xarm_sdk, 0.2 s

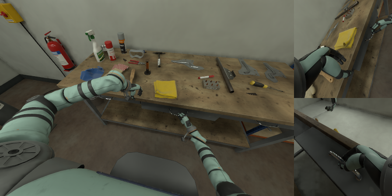R 499 -131 44, 71 50 -50, 41 29 87, 0, tips 14 40 102, 16 48 103, 4 34 100. L 456 161 247, 0 0 -100, -86 50 0, 30, tips 13 -18 104, 18 -61 105, 3 -61 105. Base. Head 12 48. Camera 98 16 702, 61 14 -78, 21 -98 -1
right.set_servo_cartesian([499.4, -130.6, 43.8, 120.0, -0.1, 125.0])
right.set_gripper_position(0)
right.move_thumb(13.8, 39.6, 102.3)
right.move_index(15.7, 48.3, 103.4)
right.move_middle(3.8, 34.2, 100.4)
left.set_servo_cartesian([455.8, 160.8, 246.9, 180.0, 0.1, -120.3])
left.set_gripper_position(319)
left.move_thumb(13.0, -18.0, 104.3)
left.move_index(17.8, -60.9, 105.0)
left.move_middle(3.3, -60.6, 105.1)
base.move(0.0, 0.0, 0.0)
head.move(12.1, 48.1)

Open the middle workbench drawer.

right.set_servo_cartesian([487.1, -130.3, 46.9, 120.5, -0.3, 125.0])
right.set_gripper_position(2)
right.move_thumb(16.9, 68.5, 84.0)
right.move_index(16.9, 29.1, 93.7)
right.move_middle(4.4, 31.0, 98.0)
left.set_servo_cartesian([454.8, 161.2, 247.2, 180.0, 0.1, -120.3])
left.set_gripper_position(323)
left.move_thumb(12.9, -17.9, 104.3)
left.move_index(17.7, -61.1, 105.1)
left.move_middle(3.6, -61.3, 105.4)
head.move(12.2, 48.0)
